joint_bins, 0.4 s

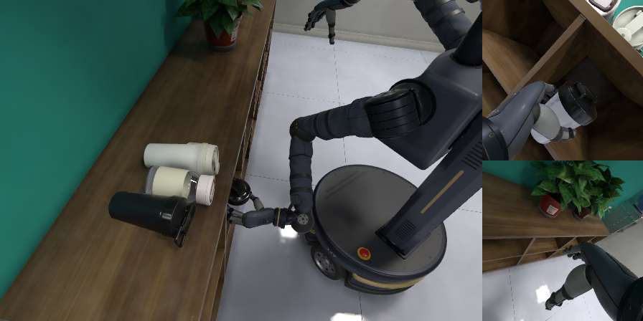R joints 113 12 -81 100 -102 98 -94, 481 46 810, 0 0 -100, 100 0 0, 96, tips 15 -12 123, 21 106 124, 4 106 125, -13 107 122, -28 104 102. L joints 48 -2 143 110 55 -98 -24, 268 529 459, 99 9 -11, 9 -100 0, 68, tips 16 -6 124, 21 -89 125, 4 -89 125, -12 -90 121, -27 -89 109. Torso joints 318. Camera -153 859 1247, 52 -42 -75, -58 -81 5

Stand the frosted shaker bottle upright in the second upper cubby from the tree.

128 128 128 128 128 128 128 255 128 128 128 128 128 128 128 128 128 128 128 128 128 128 128 147 129 115 112 110 154 110 141 128 128 128 128 128 128 128 128 128 128 128 128 128 128 128 129
